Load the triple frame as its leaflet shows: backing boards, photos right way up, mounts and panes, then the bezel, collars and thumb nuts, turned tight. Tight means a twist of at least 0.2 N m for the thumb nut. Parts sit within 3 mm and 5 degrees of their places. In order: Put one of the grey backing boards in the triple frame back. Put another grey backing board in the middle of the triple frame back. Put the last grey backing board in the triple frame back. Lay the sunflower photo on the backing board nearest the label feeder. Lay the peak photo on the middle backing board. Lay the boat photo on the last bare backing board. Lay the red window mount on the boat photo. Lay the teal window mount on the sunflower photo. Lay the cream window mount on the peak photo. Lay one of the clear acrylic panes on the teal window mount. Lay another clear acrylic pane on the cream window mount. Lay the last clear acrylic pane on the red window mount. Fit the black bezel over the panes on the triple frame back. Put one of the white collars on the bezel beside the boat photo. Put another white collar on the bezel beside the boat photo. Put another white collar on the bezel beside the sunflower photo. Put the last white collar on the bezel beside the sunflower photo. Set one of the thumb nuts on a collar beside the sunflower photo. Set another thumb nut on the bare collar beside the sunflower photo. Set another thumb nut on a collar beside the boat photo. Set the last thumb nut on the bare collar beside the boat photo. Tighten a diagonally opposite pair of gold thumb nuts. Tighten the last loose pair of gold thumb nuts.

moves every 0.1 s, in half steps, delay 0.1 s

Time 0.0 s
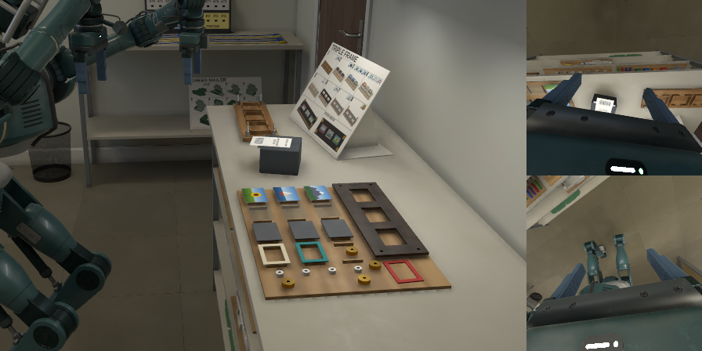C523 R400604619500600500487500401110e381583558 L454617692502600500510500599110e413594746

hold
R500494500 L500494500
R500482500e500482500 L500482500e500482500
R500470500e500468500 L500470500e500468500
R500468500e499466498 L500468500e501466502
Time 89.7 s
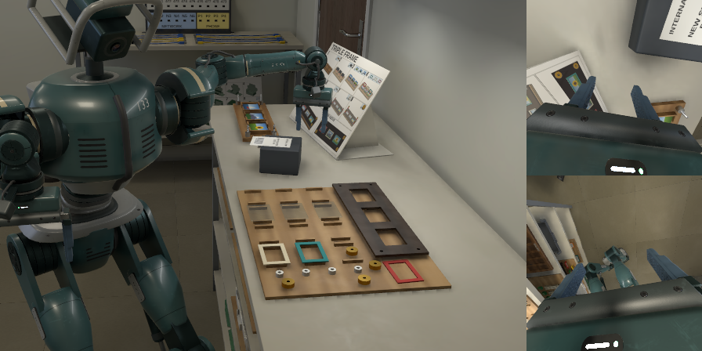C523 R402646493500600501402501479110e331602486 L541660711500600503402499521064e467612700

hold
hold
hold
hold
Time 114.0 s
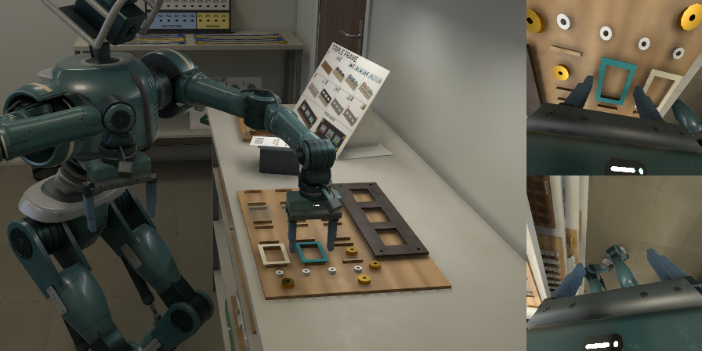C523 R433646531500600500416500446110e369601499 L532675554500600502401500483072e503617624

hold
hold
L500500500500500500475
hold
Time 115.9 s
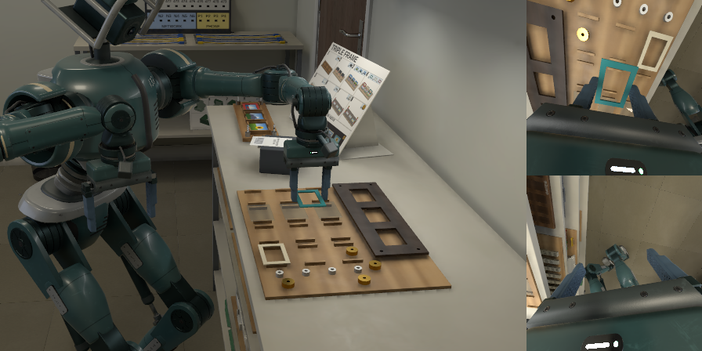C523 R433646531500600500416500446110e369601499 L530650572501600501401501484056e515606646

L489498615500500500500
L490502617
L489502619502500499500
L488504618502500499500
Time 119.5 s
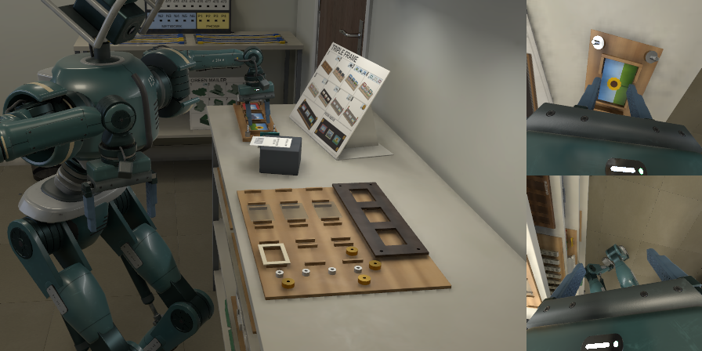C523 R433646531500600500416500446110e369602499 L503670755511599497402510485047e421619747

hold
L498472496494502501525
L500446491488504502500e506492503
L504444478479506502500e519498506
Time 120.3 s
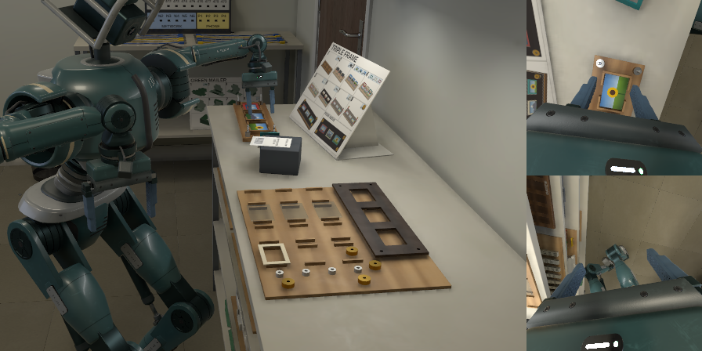C523 R433646531500600500416500446110e369602499 L504659746508596473401506489065e426619748

L510496442465508503500
L511494444465508503500
L511492444464508501500
L512492446464508501500
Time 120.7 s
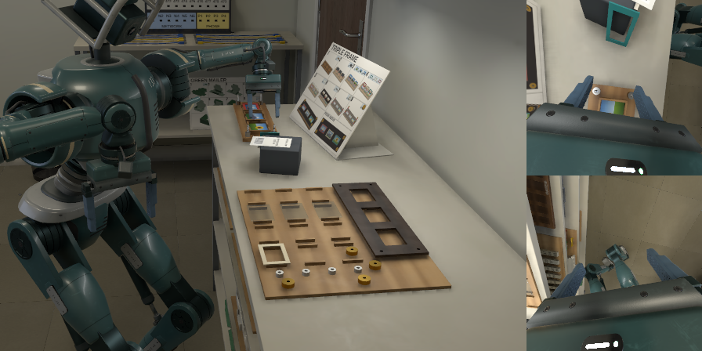C523 R433646531500600500416500446110e369602499 L506658734505586450400502494072e430622749

L512494450464508501500e520502503
L512496455467506502500e520500503
L509500461470506503500
L509512457473506501500
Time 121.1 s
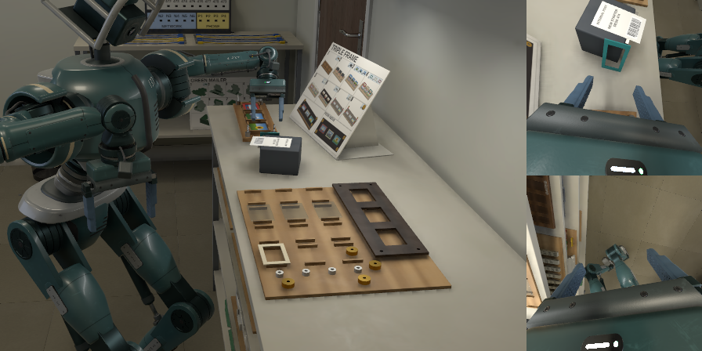C523 R433646531500600500416500446110e369602499 L509657723500571430400499499072e434623749

L509526452478506501500
L507530453480504501500
L504526461484502500500
L502516478490502498500
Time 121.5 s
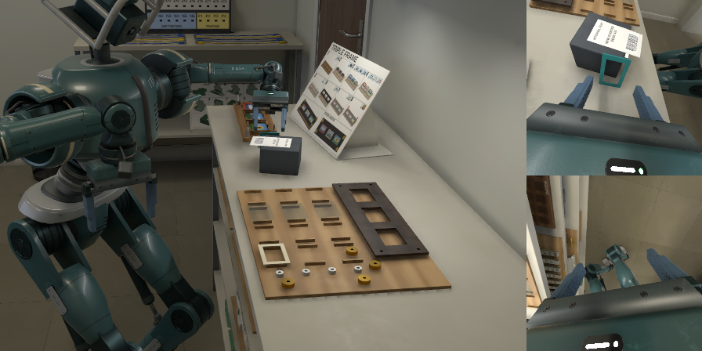C523 R433646531500600500416500446110e369602499 L510661714497559419400498503072e436627749

hold
hold
hold
L501510486499498503503
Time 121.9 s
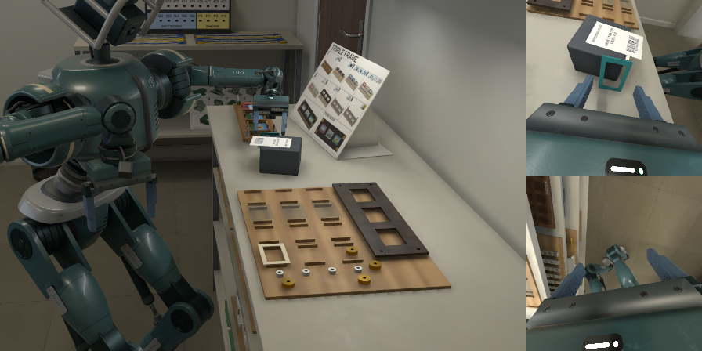C523 R433646531500600500416500446110e369602499 L510663712496557418400499504072e437629749

L503520471499496503500
L503524467498496501495
L502520474
L501514481
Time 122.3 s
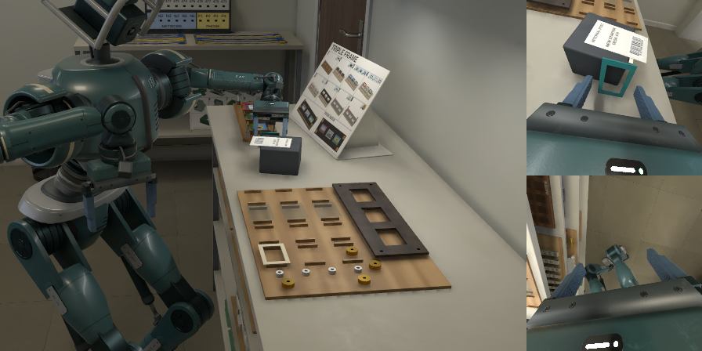C523 R433646531500600500416500446110e369602499 L510666707498556417400498501071e436630749

L501510486
L499508489
L498506492
hold
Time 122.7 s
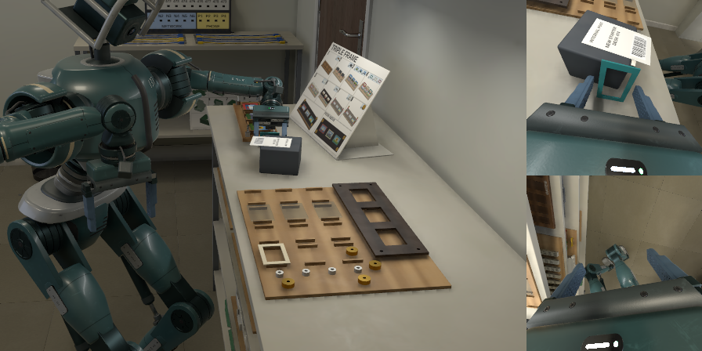C523 R433646531500600500416500446110e369602499 L510669704498556417400498501070e436630748

hold
L500500500500500500477
hold
hold
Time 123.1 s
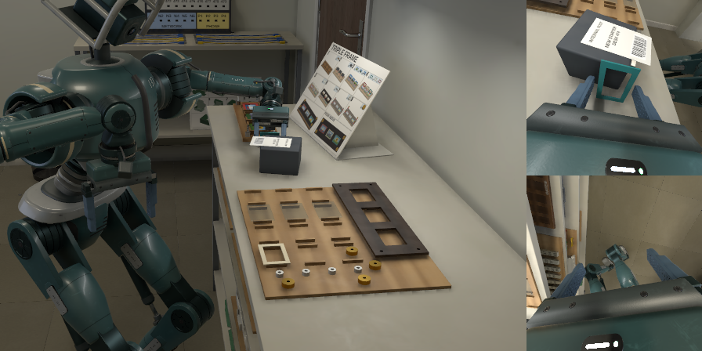C523 R433646531500600500416500446110e369602499 L510669703498556417400498501063e436630748

hold
hold
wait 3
L501484511
L501470522503500501500e500500500
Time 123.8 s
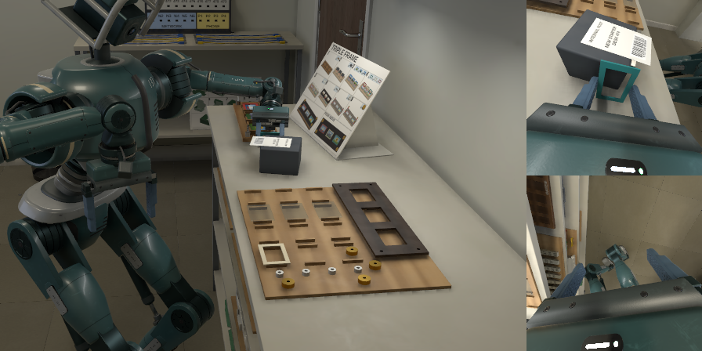C523 R433646531500600500416500446110e369602499 L510669703498556417400498501056e436630748

L501468527509498500500e501492502
L500474525518498500500
L499480528527496499500
L498480530534494500500
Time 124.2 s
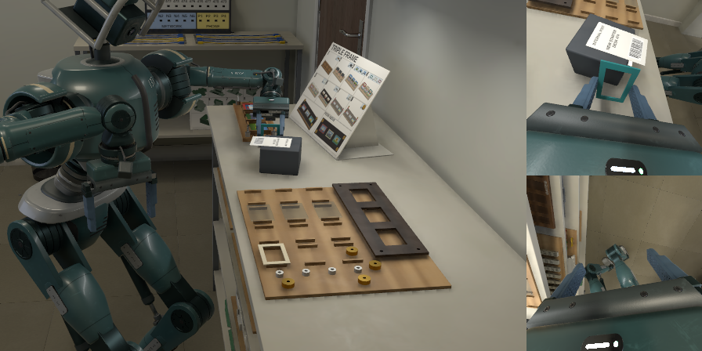C523 R433646531500600500416500446110e369602499 L510663708499561421400498500056e436628749

L497480533538494500500
L498478535540494499500
L497480536538494500500
L494482540538494500500e491478500
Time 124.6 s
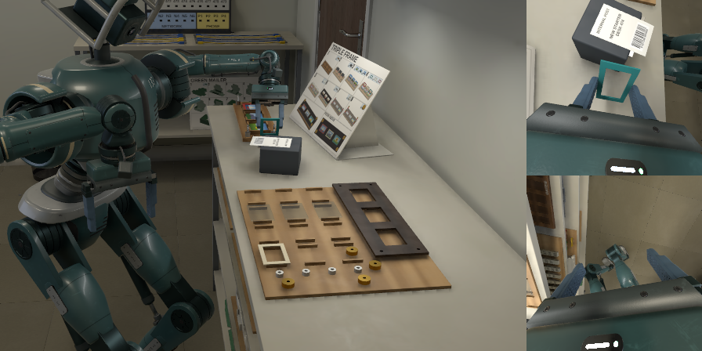C523 R433646531500600500416500446110e369602499 L510659716502580440400499496056e433621750

L493484542538494500500
L491488548538494500500
L488494554538494500500
L485500560538494500500
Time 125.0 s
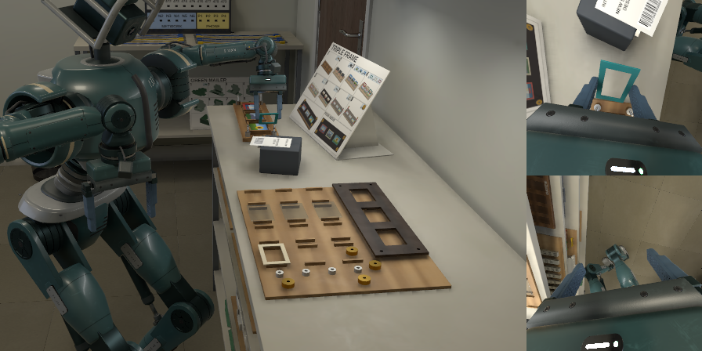C523 R433646531500600500416500446110e369602499 L509656725505593465400502491056e431616750

L483502566541494501500
L482504568541494501500
L484506572540494499500e481482494
L486508571538494500500e479488495
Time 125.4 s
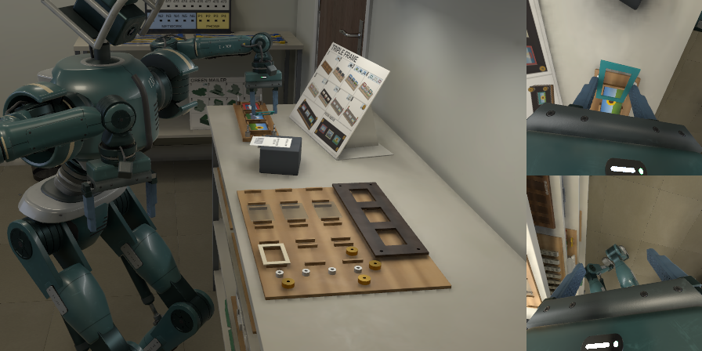C523 R433646531500600500416500446110e369602499 L506656739506600493401505488056e427610749

L487508561538494500500
L489510551534494500500
L489526540522496499500
L493544529511498499500
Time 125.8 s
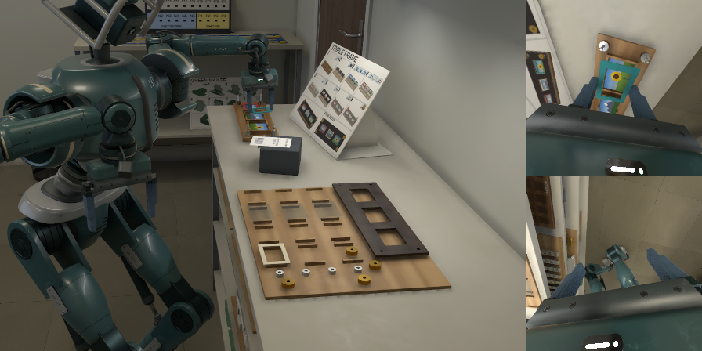C523 R433646531500600500416500446110e369602499 L503658752506598520402510486056e424607748

L495554516
L497550506e496516500
L498530501
hold
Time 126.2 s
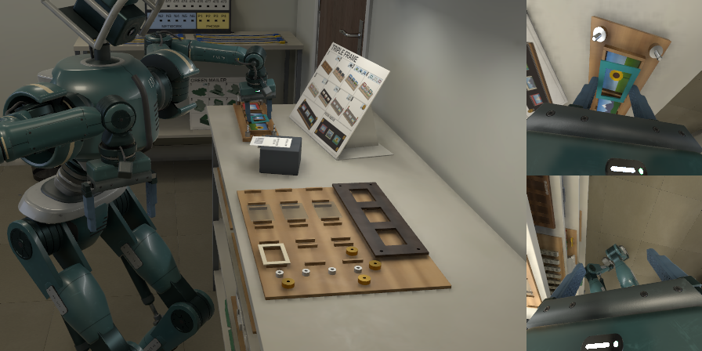C523 R433646531500600500416500446110e369602499 L502668757507597525402511485056e422608748

hold
L500500500
L500502500
L501506497
L502508495
